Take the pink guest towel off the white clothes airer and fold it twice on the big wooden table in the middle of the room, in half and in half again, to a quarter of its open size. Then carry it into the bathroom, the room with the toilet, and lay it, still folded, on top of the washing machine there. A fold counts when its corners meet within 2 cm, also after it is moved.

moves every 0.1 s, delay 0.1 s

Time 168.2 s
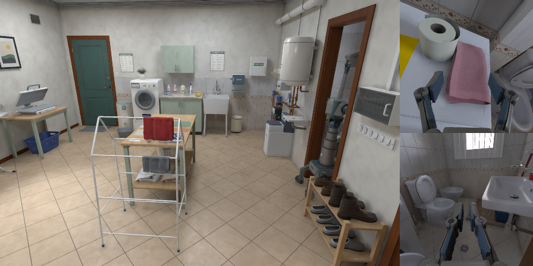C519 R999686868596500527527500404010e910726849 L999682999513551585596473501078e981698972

L499500508500513519500
L499499506500509514500
L499499503499506508503
hold
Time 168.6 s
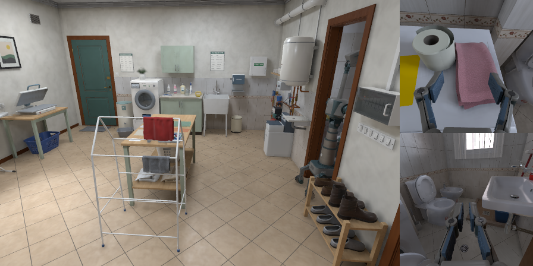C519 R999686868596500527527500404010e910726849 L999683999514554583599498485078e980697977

L498498499500501501500
hold
L499498499
hold
hold
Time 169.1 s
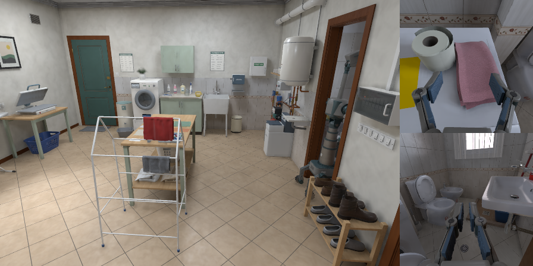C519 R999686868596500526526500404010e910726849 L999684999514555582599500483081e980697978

hold
hold
hold
L499497498
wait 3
L500503498499502500500
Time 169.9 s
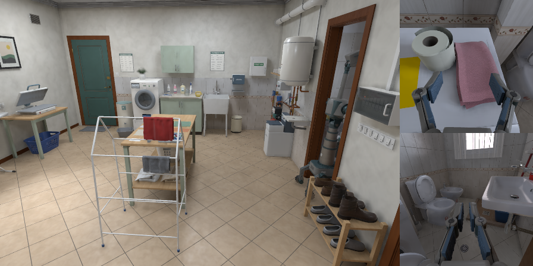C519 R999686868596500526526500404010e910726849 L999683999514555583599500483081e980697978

L502509496496505501500
L505518493492510502500
L508525491490514503500
L509528490489516504500
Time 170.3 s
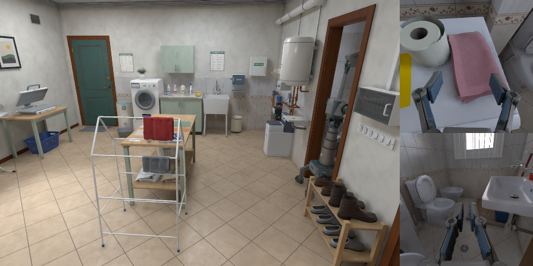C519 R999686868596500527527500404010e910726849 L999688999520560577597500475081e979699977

L509527490489515504500
L506520491491511503500
L503511494495507501500
L501504497497504500500
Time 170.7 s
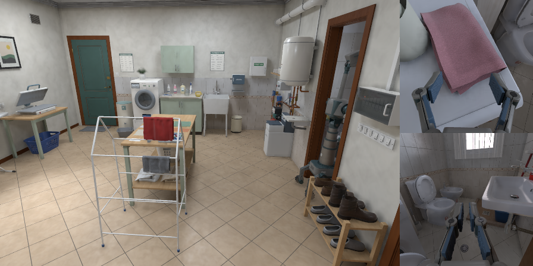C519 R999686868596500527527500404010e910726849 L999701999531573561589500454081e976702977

hold
L499498499500500500500
hold
hold
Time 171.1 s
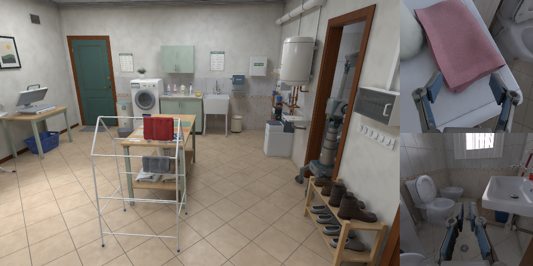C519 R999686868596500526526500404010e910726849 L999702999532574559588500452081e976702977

L498500499
L498503499
L498507499
L498509499e497504496
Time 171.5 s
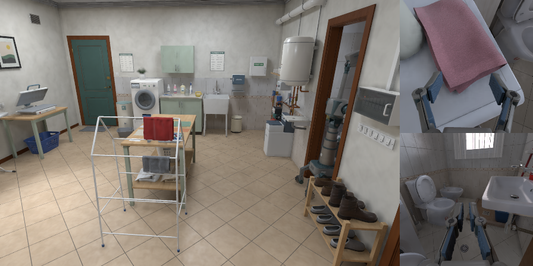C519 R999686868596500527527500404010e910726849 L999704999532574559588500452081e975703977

L499508499e498503495
L500505498
L502502497
L503500497
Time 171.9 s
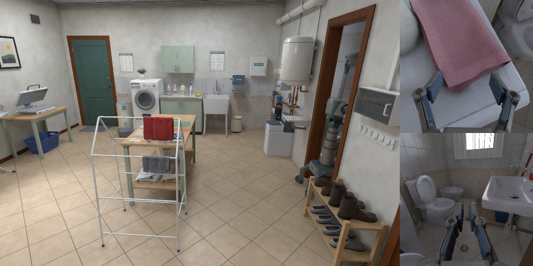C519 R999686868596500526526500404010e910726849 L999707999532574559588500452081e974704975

L504498497
L503497496
L502497496
L502497497
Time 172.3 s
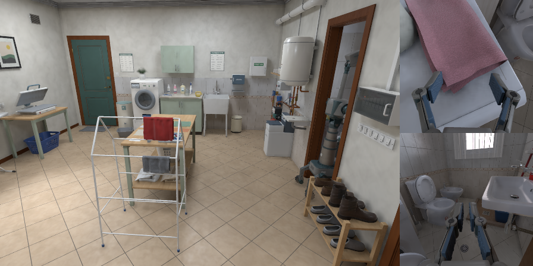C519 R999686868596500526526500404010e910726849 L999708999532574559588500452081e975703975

L500495499
L498493499
L497490500
L496487501
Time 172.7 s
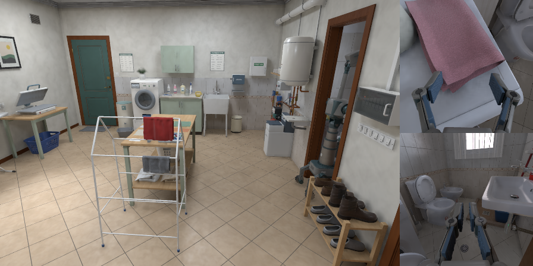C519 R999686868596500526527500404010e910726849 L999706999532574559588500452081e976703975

L495485502
L494486503
L495489503
L496492502
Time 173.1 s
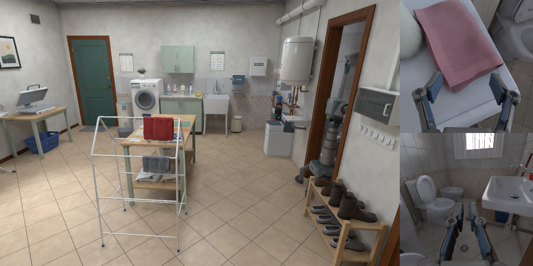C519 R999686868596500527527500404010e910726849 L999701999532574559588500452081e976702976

hold
hold
hold
L497493498502498500500
L494486497503496499500
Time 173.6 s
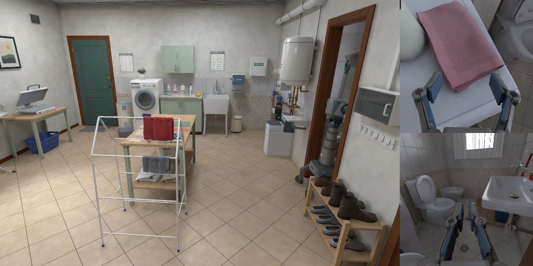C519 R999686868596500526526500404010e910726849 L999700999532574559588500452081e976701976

L490475496506493498500
L486467495508490497500
L485464495509489496500e507495495
L485465495509489497500e508494494
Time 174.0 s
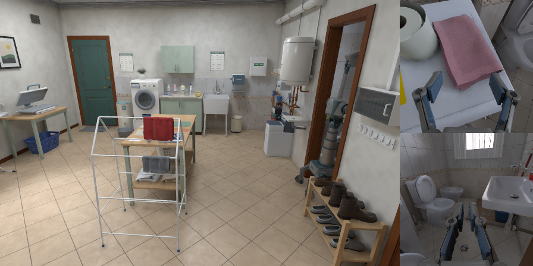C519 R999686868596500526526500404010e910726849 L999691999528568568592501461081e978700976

L489473495507491498500e508494494
L493482497505494499500e506496494
L495491499e503498495
L498496499501499500500
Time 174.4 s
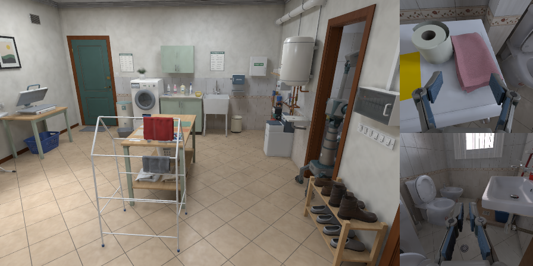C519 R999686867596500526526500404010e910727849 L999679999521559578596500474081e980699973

hold
hold
hold
hold
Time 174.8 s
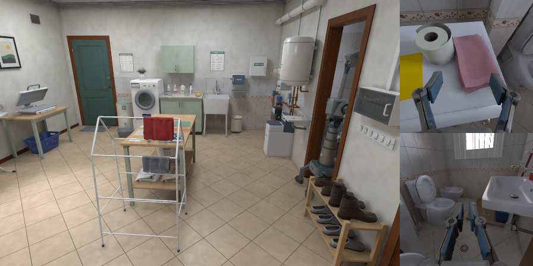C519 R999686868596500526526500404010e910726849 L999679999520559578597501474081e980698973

hold
hold
hold
hold
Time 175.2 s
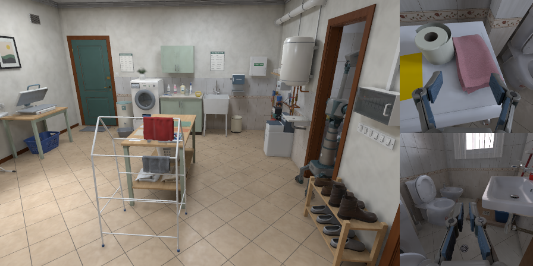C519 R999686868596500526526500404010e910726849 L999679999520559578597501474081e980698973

hold
hold
hold
hold
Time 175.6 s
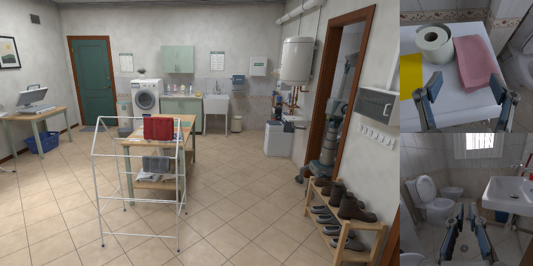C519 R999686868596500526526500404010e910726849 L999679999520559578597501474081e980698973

done
